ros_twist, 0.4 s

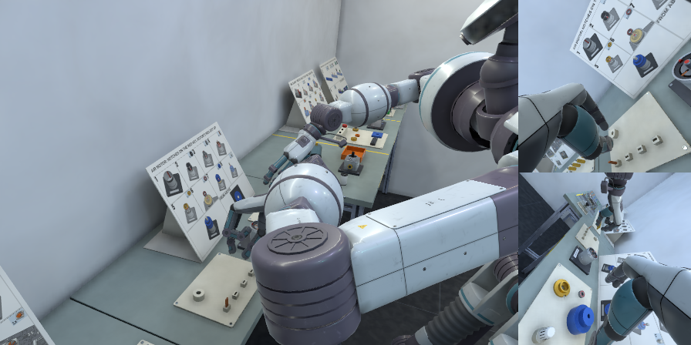R 508 -378 118, 43 -7 -90, 50 85 18, 119, tips 21 -14 152, 30 130 154, 6 130 154. L 609 14 115, 27 39 -88, -95 24 -18, 4, tips 22 -41 153, 24 -76 155, 9 -54 92. Camera 529 755 684, 5 -90 -44, -100 -6 2

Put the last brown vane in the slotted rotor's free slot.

right_twist: {linear: {x: 0.000, y: 0.000, z: 0.000}, angular: {x: 0.00, y: 0.00, z: 0.00}}
right_gripper: {position: 0.119}
right_thumb: {thumb_x: 0.000, thumb_y: 0.000, thumb_z: 0.000}
right_index: {index_x: 0.000, index_y: 0.000, index_z: 0.000}
right_middle: {middle_x: 0.000, middle_y: 0.000, middle_z: 0.000}
left_twist: {linear: {x: 0.042, y: 0.185, z: -0.073}, angular: {x: -0.02, y: 0.01, z: 0.00}}
left_gripper: {position: 0.004}
left_thumb: {thumb_x: 0.000, thumb_y: 0.000, thumb_z: 0.000}
left_index: {index_x: 0.000, index_y: 0.000, index_z: 0.000}
left_middle: {middle_x: 0.000, middle_y: 0.000, middle_z: 0.000}
